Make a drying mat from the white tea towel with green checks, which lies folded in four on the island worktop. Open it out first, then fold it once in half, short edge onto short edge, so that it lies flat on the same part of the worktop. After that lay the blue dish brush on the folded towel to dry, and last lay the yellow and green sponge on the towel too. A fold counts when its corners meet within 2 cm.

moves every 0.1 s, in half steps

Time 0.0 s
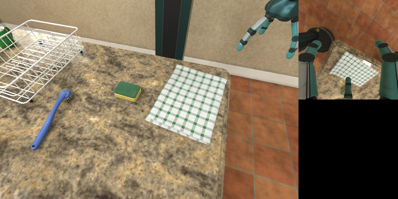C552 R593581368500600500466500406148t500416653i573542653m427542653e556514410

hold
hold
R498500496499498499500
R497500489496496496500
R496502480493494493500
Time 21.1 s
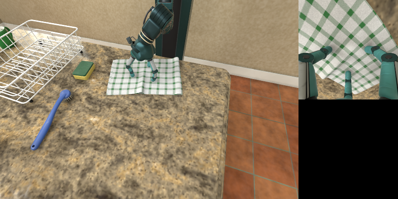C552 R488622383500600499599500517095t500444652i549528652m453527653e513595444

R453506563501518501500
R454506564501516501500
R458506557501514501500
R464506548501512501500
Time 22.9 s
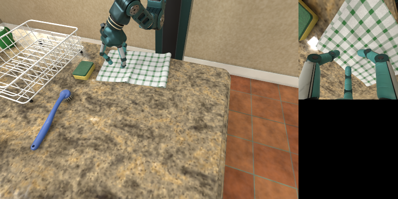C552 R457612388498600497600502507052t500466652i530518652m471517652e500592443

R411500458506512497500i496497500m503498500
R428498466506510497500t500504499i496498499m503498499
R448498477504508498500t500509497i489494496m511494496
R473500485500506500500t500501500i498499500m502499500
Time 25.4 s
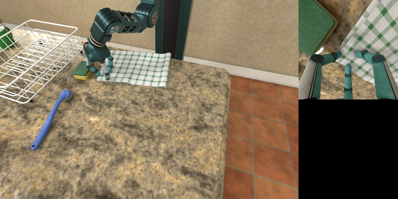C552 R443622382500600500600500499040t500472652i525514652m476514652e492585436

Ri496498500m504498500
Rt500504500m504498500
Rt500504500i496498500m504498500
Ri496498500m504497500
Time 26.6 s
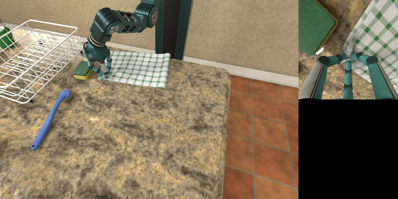C552 R443622381500600500600500500013t500485653i514508652m488507653e492585436

Ri496498500m506497499
Ri495497500
Rm506497499
Ri498499499m502499499
Rt500511495i485491490m516491490
Rt500522488i472484479m528484478
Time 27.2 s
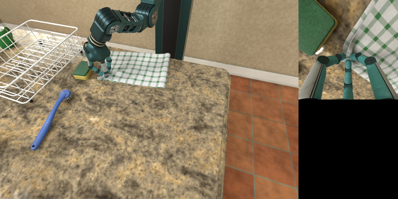C552 R443622381500600500600500500010t500484652i512507653m491505653e492585436

Rt500528482i465480469m535480467
hold
Rt500526483i467481471m535480468
hold
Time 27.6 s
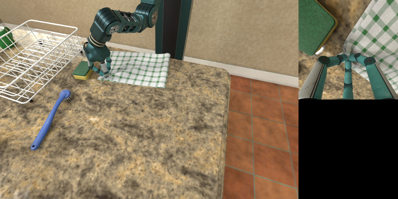C552 R443622381500600499600500499005t500487651i509505651m492505652e492585436

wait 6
R514482499500492500500
R527458495497482503500
R538434491496476504500
R539428493496474504500t500523485i470483474
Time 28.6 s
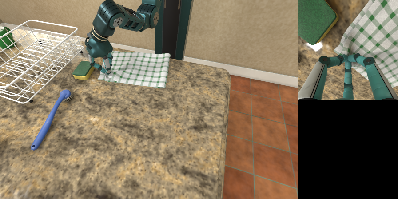C552 R447615380498600498600502509002t500489650i507504650m492505653e494586436

R528448496496482502500
hold
hold
hold
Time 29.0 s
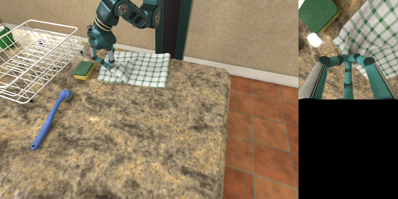C552 R451608380498600496598503517002t500490650i507504650m492505653e495586436

hold
hold
R520482496497492503500
R541462491493484505500
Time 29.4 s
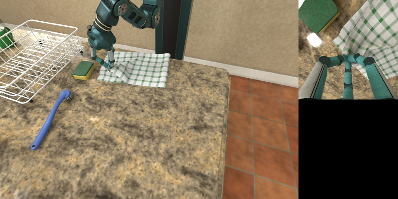C552 R452607380497600495598504519002t500490650i507504650m492505653e495586436

R560446488490476505500
R566440488490472505500
R570436486489470506500
R572436485489472506500
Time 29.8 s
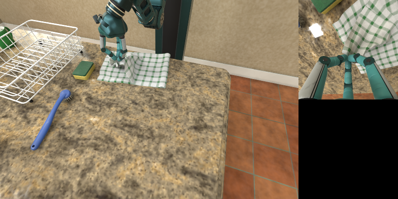C552 R465595377495599487593510536002t500490650i507504650m492505653e500587434

R573438486489472506500
R573440486489472506500
R576446486489474506500
R580450484490476505500
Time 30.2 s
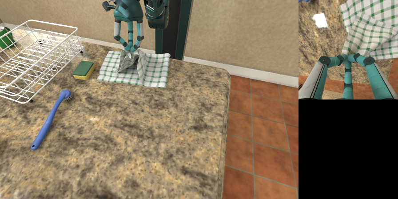C552 R480583374493597478583518552002t500490650i507504650m492505653e506586431

R584460483492478503500
R587468480493480502500
R590476480493482499500
R591480481493484499500
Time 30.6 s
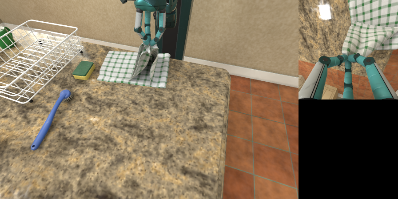C552 R498576370495596471575523562002t500490650i507504650m492505653e515584427

R591484481494486497500
R594488481497486497500
R595496479500488497500
R594502478503490497500
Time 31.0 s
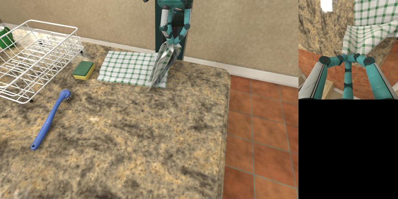C552 R517574366499595469569523569002t500490650i507504650m492505653e526582426

R591508478508492497500
R591514478511492497500
R593518479514494497500
R593520479514496497500
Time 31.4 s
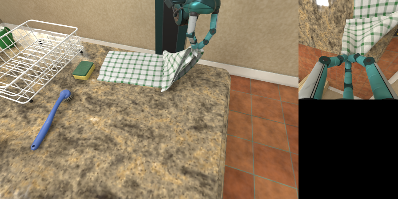C552 R536576361502597476566517574002t500490650i507504650m492505653e536578424

R590524480511496497500
R587530480511498497500
R586536481510500498500
R583542481508502500500
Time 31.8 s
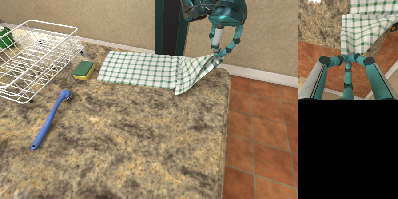C552 R554582357504599485565509576002t500490650i507504650m492505653e545573423

R581550483507502498500
R579554483507502498500
R572554485507502498500
R566556485504502498500
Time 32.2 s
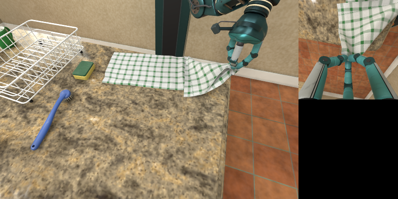C552 R570593354503599491566505575002t500490650i507504650m492505653e552569423

R559558486501502499500
R553558489501504499500
R544556491
R538558491
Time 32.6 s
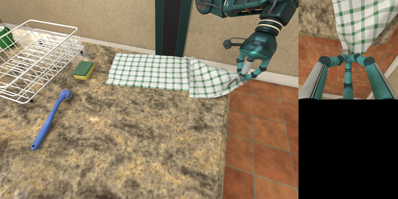C552 R581605352504600492568503574002t500490650i507504650m492505653e557566423

R535558492500502500500
R534556493
R531552493500502497500
R527544495
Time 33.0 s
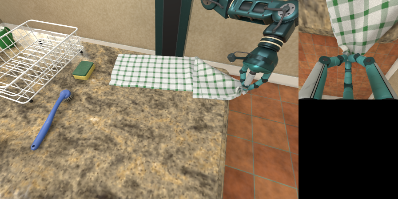C552 R588617350504600493569503573002t500490650i507504650m492505653e561561422

R517526497499502499500
hold
hold
hold
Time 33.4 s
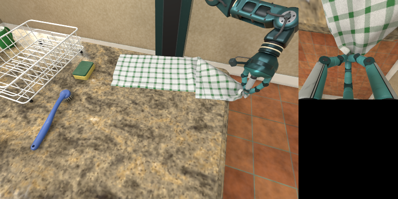C552 R590620350504600492569503572002t500490650i507504650m492505653e562558421

hold
Rt500522485m535480468
Rt500513491i480489484m524486479
Rt500494499i502501497m501499494
Rt500481502i518511502m483510499
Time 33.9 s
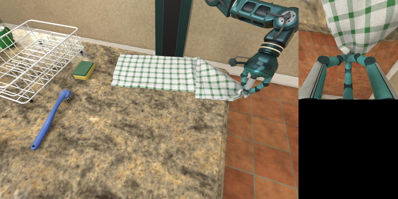C552 R590620350504600492569503572005t500487649i508505648m491505650e562558421

Rt500478504i521512503m480512501
Ri520512504m480511503
Rt500494501i509505501m491505501
Rm498501500
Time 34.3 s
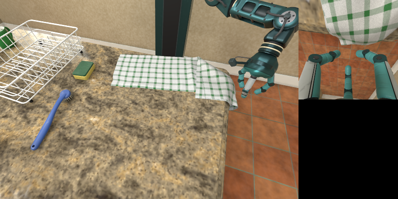C552 R590620350504600492569503572048t500468652i528516652m472516652e562558421

Rt500501500i499500500
hold
hold
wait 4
R492474500500496500500
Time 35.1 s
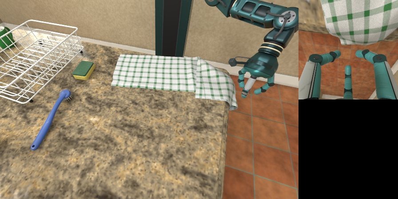C552 R590620350504600492569503572047t500469653i527516652m473516652e562558421

R479448502501492501500
R454432506501488501500
R430436508503484503500
R404460509504484504500
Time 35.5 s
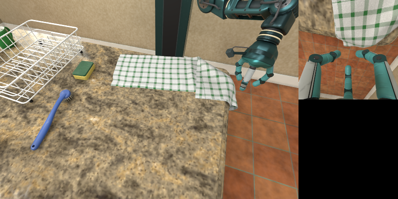C552 R582609351504600493563503577046t500469653i527516652m473516652e556566423

R390486510506484505500
R384506513509486505500
R390508513509488505500
R410508509507490504500
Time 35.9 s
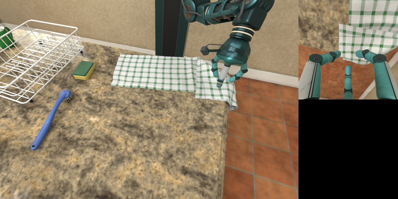C552 R562607353502600497556501583046t500469653i527516652m473516652e544576425

R434506507506492503500
R465502506
R487500502
R500500500
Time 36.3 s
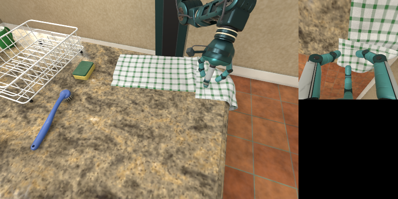C552 R550608354500600500552500586046t500469653i527516652m473516652e539578425

hold
hold
hold
R513514498
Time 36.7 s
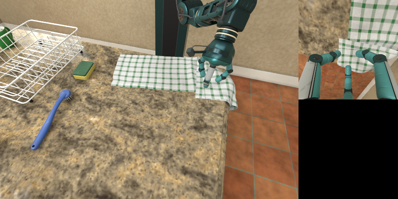C552 R551608354500600500552500585046t500469653i527516652m473516652e539578425

R524526498
R521522501
hold
hold
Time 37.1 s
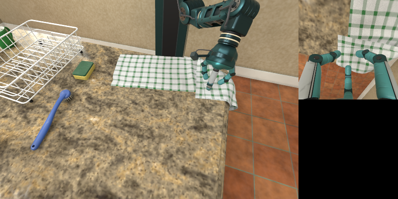C552 R554612354500600501552500585046t500469653i527516652m473516652e541578426

R501502499
R515518498
R530534497
R528544499
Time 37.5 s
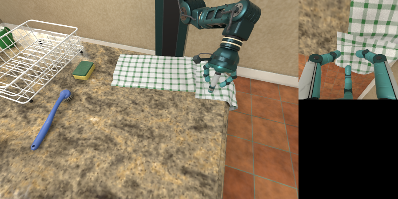C552 R558616354500600501552499585046t500469653i527516652m473516652e542578426

R518544501
R506536503
R499526501
hold
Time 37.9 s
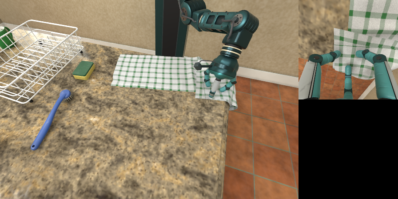C552 R559622354500600500552500585046t500469652i527516652m473516652e543579428

hold
R500506500
hold
Ri500500501m500500501
Ri501500501
Rt500505500i497498501m504498500
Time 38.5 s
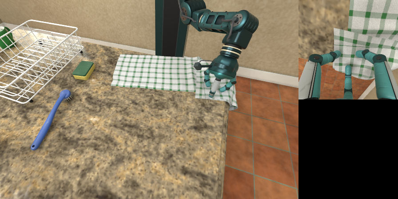C552 R559622354500600500552500585046t500469652i527516652m473516653e543579428

Ri496498500m505497500
Rt500505500
Rt500505500i496498500m504497500
Rt500505500i496498500m505497500
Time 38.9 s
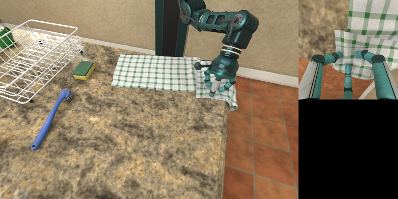C552 R559622354500600500552500585037t500475653i524514652m477513653e543579428

Rt500505500i496498500
Rt500505500i496498500m505497500
Rt500505500i496498500m505497500
Rt500505500i496498500m505497500
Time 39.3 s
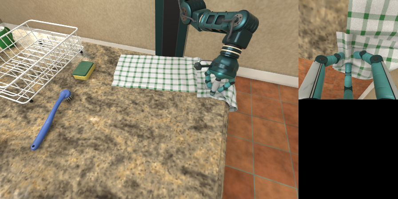C552 R559622354500600500552500585027t500481653i521512652m481511653e543579428

Rt500505500i496498500m505497500
Rt500505500i496498500m506497499
Rt500506500i496498500m506497499
Rt500506500i496497500m506497500
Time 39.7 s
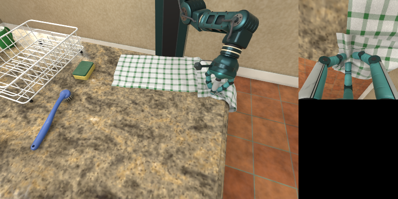C552 R559622354500600500552500585018t500486653i518510653m486508653e543579428

Rt500506500i495497500m505497500
Rt500506500m505497500
Rt500507499i495497499m506497499
Rt500507499i499499499m506497499
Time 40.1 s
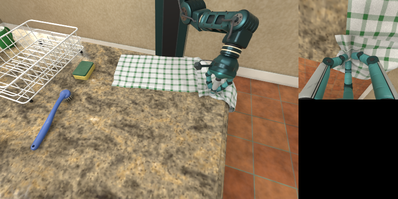C552 R559622354500600500552500585009t500491654i515509653m489506654e543579428

Rt500504498i498499499m503498498
R499508501t500515491i484491491m518490488
Rt500526483i471483480m530482476
Rt500532477i465480471m537479467
